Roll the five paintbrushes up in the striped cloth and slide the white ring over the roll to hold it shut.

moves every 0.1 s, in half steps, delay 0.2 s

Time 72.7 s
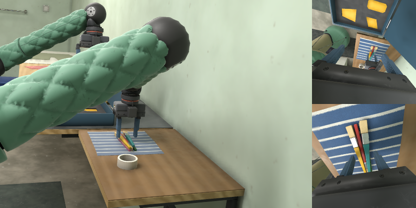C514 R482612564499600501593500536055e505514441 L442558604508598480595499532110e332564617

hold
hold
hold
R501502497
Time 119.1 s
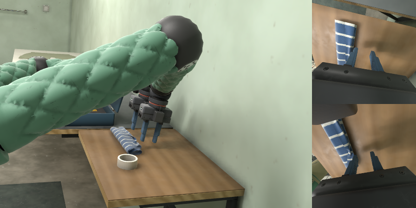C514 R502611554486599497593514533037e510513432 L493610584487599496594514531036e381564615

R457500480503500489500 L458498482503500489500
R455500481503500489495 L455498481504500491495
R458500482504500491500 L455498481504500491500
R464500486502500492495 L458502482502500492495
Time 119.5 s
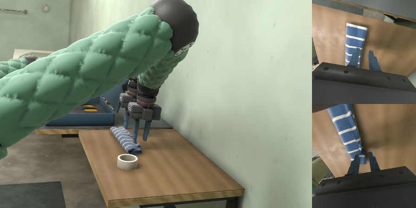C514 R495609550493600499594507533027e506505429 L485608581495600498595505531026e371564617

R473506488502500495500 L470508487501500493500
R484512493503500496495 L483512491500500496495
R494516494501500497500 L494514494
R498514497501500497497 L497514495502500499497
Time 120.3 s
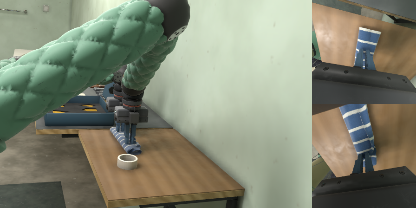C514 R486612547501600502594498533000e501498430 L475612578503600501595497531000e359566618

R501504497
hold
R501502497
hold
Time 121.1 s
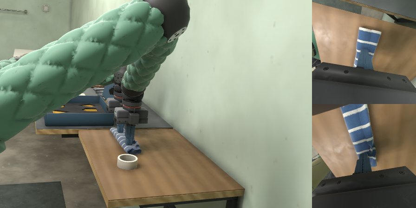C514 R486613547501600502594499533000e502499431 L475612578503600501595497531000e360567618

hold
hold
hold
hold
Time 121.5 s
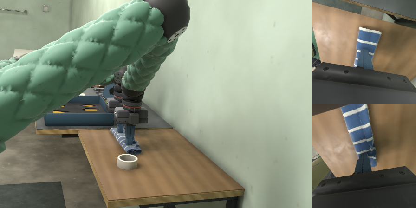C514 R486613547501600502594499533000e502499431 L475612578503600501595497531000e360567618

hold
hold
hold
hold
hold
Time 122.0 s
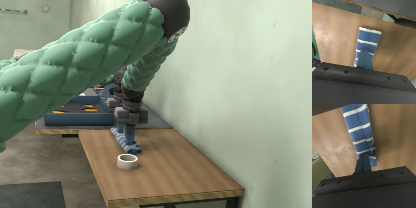C514 R486613547501600502594499533000e502499431 L475612578503600501595497531000e360567618

R501500497500500500508 L501502497500500500508
R503500496 L502502499
R503502498500500500510 L503502498500500500510
R506502499 L505502497
R508502498500500500505 L506500499500500500505
R508500498
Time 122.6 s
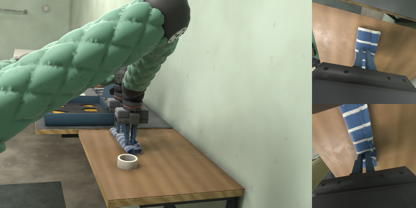C514 R486613547501600502594499533010e502499431 L476613578503600501595497531010e360567618

R506500499501500502504 L503502498501500502504
R504500500 L505502497
R506500499500502500505e489526545 L505502497498500501505e487502501
R506500499e487524546 L503502498
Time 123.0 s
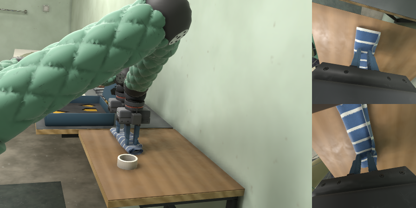C514 R487613548500600502594500533019e503500430 L477613579502600501595498531019e361567618

R503500498498500501504e491528546 L503500498501500502504
R503502498498500505500e498536545 L505502497500500504500
R504502500498500508504 L505502497498500508504
R506504499497500511500 L506502499497500511500
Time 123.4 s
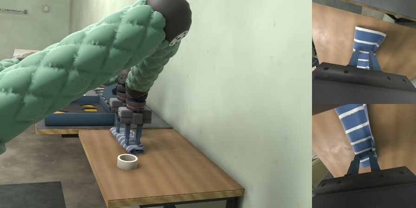C514 R488613548499600501594501533028e503500430 L478613579501600500595499531028e362565618

R504504500497500511504 L503502498497500511504
R503504498497500511500 L503504498496500509500
R503504498496500509503 L502504499497500511504
R503504498497500511500 L502502499495500512500
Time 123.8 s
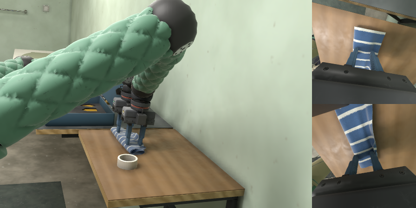C514 R490613549492600499594508533036e506505430 L479613579494600498595506531035e366565618

R503504498496500514503 L503502498495500512503
R503506498496500514500 L503504498496500514500
R501506497495500512503 L503504498496500514503
R501504497495500512500 L503502498496500514500
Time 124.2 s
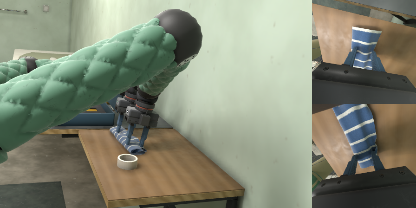C514 R490614549482598496593518532042e509510430 L480613580485599495594516531042e370565617

R503504498495500512500 L503502498495500512500
R503502496498500508500 L503502496498500508500
hold
hold
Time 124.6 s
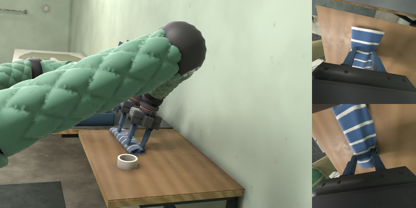C514 R491614549475596493591526532045e512516430 L480614580476597492592525530045e375565616

hold
hold
hold
R501502497 L500500496
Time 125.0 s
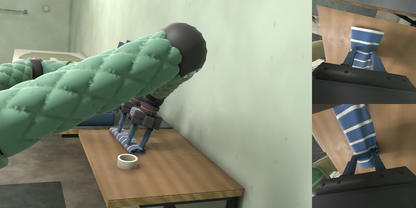C514 R491614549473596492591528532045e512516430 L480614580475596492592526530045e376565616

hold
L498500497
hold
hold
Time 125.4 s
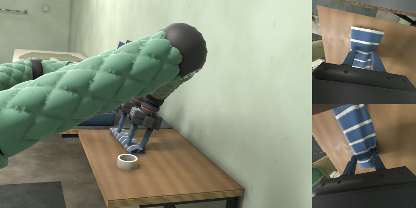C514 R491614549473596492591528532045e512516430 L480614580475596492592527530045e376565616

hold
hold
hold
hold
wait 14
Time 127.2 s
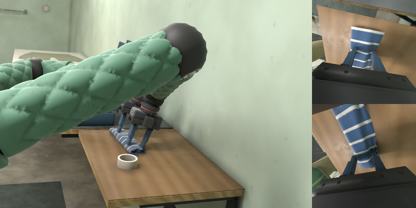C514 R491614549473596492591528532045e512516430 L480614580475596492592527530045e376566616

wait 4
R501500497500500500503
R502500499501500497508 L501500497501500497506
R503500498
R505500497503500496505 L502498499503500496505
R508502498502500495500 L503498498502500495500
R506502499502500495505 L503496496502500495500
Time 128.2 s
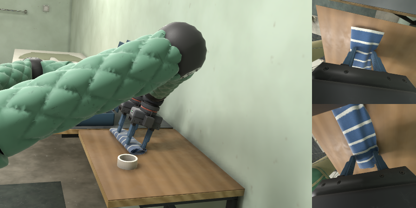C514 R491614549474596493591527532053e512516430 L480614580476597492592525530047e375566616

R506500499502500495500 L501496497502500495500
R506498499503500496505 L503496498502500495506
R505496497503500496500 L503494498502500495500
R505494497502500495500 L503492498502500495512
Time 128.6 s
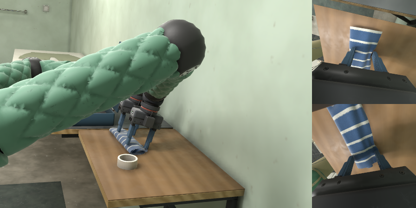C514 R493615549478597494592523532063e511515430 L481614580480598493593521530050e374565617

R505490497502500495500 L503488498503500494500
R504486495502500495505 L503482498504500491504
R502482492502500495500 L502480495504500491500
R500480488503500494500 L498478492504500491504
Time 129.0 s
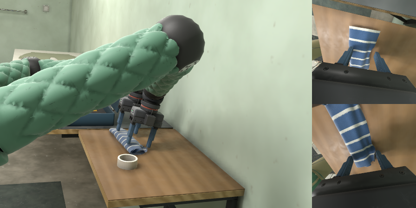C514 R494613549481598495593520532068e510512430 L482612581483598494594518531062e373565617

R497478483504500491500 L494476490503500489500
R496476481504500491500 L491474489503500489503e459500505
R495474482503500489500 L490474490503500489500e455498505
R495476482503500489505 L490474490505500488500
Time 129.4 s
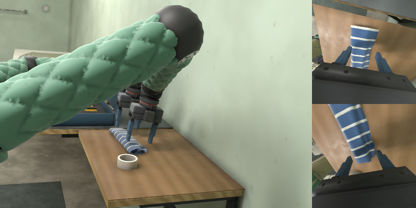C514 R494609548486599497593514533073e509507427 L481607580492600497595509531070e370564617

R496480484502500492500 L491480491504500491500
R498488488502500495500 L493488492502500495500
R501494493501500497497
L500498496499500498505
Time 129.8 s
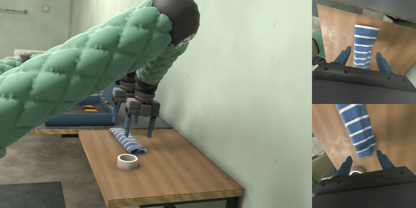C514 R493604545493600499594506533078e506500423 L479602578500600500595500531073e365562618

hold
L500500496500500500496
hold
hold
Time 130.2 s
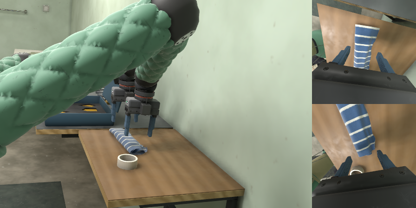C514 R493603544494600500594505533075e505499423 L479601578501600500595499531078e364562618

hold
R500500491499496498500 L500500496
R498498485499490494504 L501500493497498499503
R498494476496482489500 L505500488495498498500
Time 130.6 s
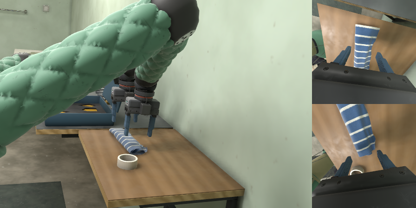C514 R493603544495600500594505533075e505499423 L479601578501600500595499531074e364562618

R497492470495476482500 L506498485494498497505
R496490468494472481500 L505498481493498495500
R497490465493470479500 L505498481491498496500
R499490466493470479500 L505500481491498496500
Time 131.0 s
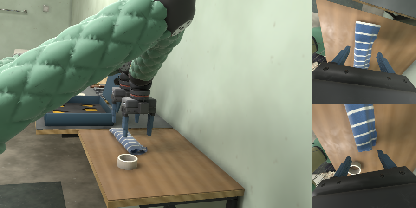C514 R492601539505600496588498547079e503495422 L480601576503600496594499533079e364562618

R499492466494470481500 L506500483491498496505
R499492466492470482500 L505500481491498496500
R498492464491470480504 L507500480491498496500
R497490465493470479500 L507500480491498496500
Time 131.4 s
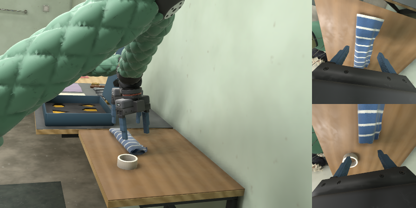C514 R492600533518598494577489563079e498487420 L481601573505599490594498534084e364563618

R496490468493470479500 L506498483492498498504
R497490470493470479500 L506498483491498496500
R498492471494470481500 L505500481491498496500
R498494471494470481500 L505502481491498496500
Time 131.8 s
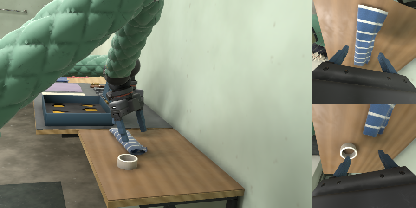C514 R491597525537593495555483582083e492480418 L482601570509598483593498536088e364564618

R497496474493472479500 L508502477491498496504
R495502478491472480500e463488553 L508502477491498496500
R494506481493470479500 L509504475491498496500
R492510482494470481500 L509506475489498497500
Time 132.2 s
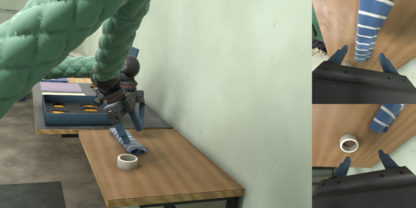C514 R491596520551586500533481592083e486474416 L483601566512597477593498538092e363565618

R492512482494470481500 L509508472489498497505
R493510483494470481500 L510506474490498494500
R490508483493470479504 L509506475490500494500
R490506483493470479500e460498552 L509506475489500497500
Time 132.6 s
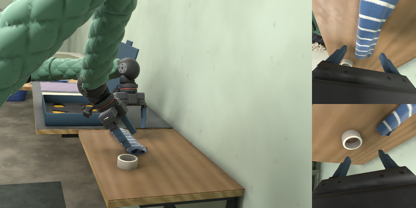C514 R489598517562578508508483598083e480469418 L485602561515594470592498539097e364567618

R491508484494470481500e462500551 L509504475489498497504
R491510484494470481500e473504550 L510506474490498494500
R488508484493470479500e492516543 L509508475491498496500
R488510484494472481500e500522541 L509508475491500496500
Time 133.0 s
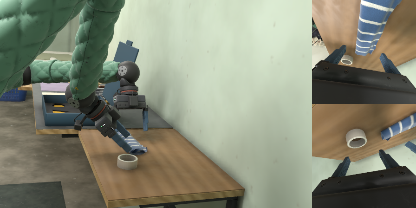C514 R487600514570569520483489598087e473466421 L487603556518591462592498540101e364569618

R491514484493474483500e510526538 L509508475491500496500
R497514490495478487503e508526543 L508508477492500498500
R502518495497486490500e502526549 L506512483495500498505
R505522497499494494500e509534550 L504514486
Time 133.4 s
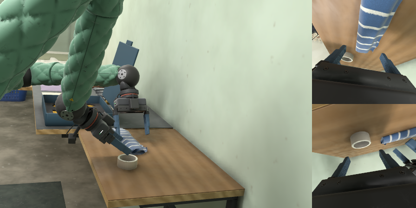C514 R485602512573561531463498593087e474467421 L489605551521588457591498541101e365570618

R506524499501498497496e523542545 L503514489
R507518501e528542537 L501510490500500500497
R506514499500500500500e525538532 L501506490
Re511528533
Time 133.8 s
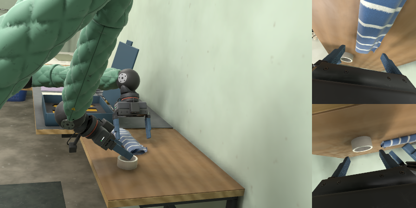C514 R486606512574558534458500591086e479471423 L490608549521587455591499541106e366572618

L500500496
L499500498
hold
hold
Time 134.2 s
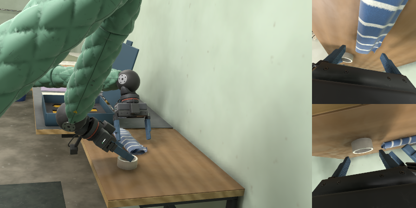C514 R487607512574558534458500591086e484475423 L490608548521587455591499541104e366572618

hold
R503506496500500500503 L502504495
R503510498500500500495 L501508493
R507516501 L501512490
R509520500 L501516490500498500500
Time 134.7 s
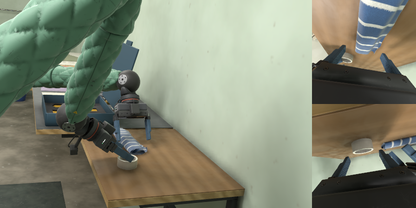C514 R487607512574558534458500591086e484475423 L490609549521587455591499541104e366572618

R509522500e508534543 L501518490
R507520501500500500497e517540539 L501518490
R506518499e513536539 L501514490
R505514497e500526541 L501512493
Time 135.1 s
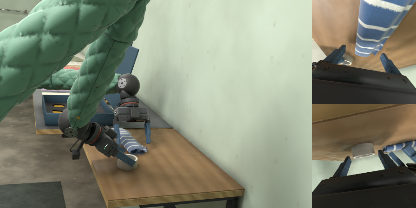C514 R489612513574559534458500591078e487479425 L491612547522587455591499541104e367573618

R502510499e494520542 L500510496
R502510499e493520541 L500510496
R502508499e492520539
R503506496e493518536 L503504496
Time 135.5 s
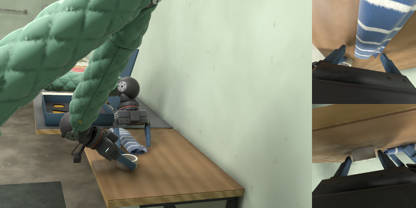C514 R490614513574559534458500591078e490482426 L491615546522587455591499541104e367574618

Re492516534 L501502497
hold
hold
hold
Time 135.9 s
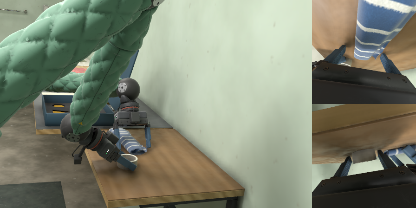C514 R490615513574559534458500591078e490483426 L491616546522587455591499541104e367574618

hold
R501502497499500498496 L500500496500500500495
hold
L501500497500500500495
L501500497500500500495
R501500497500500500497 L500500496500500500495
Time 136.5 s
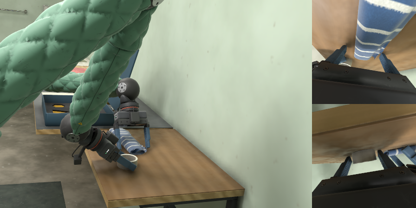C514 R490616513574558533458501591078e490483427 L491616546522587455591499541099e367574618

hold
L501502497500500500495
hold
R498502497502500499496 L498500497500500500495
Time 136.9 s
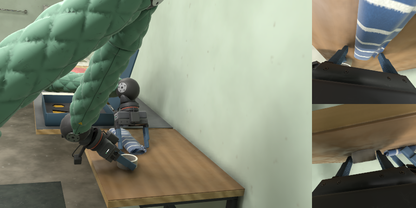C514 R490615513574559533458501591071e490483427 L491615546522586455591499541090e367575618

hold
L501500497500500500495
R501500497 L501500497
R501500497500500500496 L500500496500500500495
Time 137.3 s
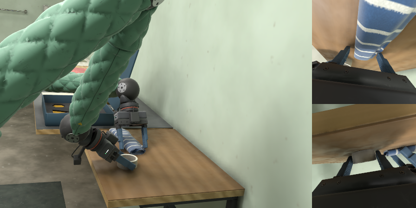C514 R490616513574558534458501591067e490483427 L491616546522586455591499542080e367575618

hold
L501500497502500499495
hold
hold
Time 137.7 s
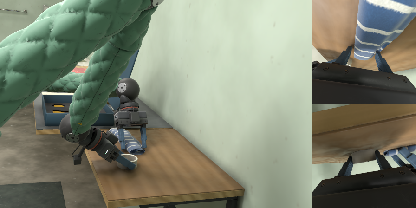C514 R490615513574558534458501591064e490483427 L491616546522586455591499542070e367575618

R501502497500500500496 L500500496500502500495
hold
L498502497500500500495
Le476502502
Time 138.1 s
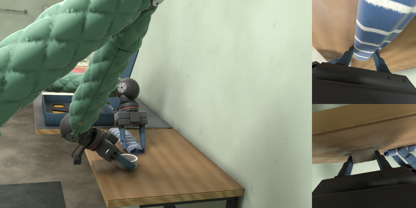C514 R490615513574558534458501591063e490483427 L491616546522586455591498541060e367575618

hold
L501498497
hold
R501500497500500500505 L501500497500500500495
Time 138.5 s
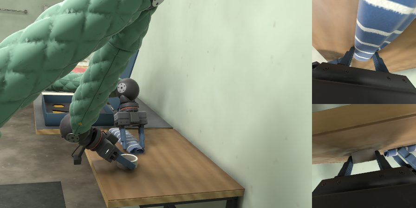C514 R490615513574558534458501591063e490483427 L491616546522586455591498541055e367574618

hold
L500500496500500500497
hold
hold
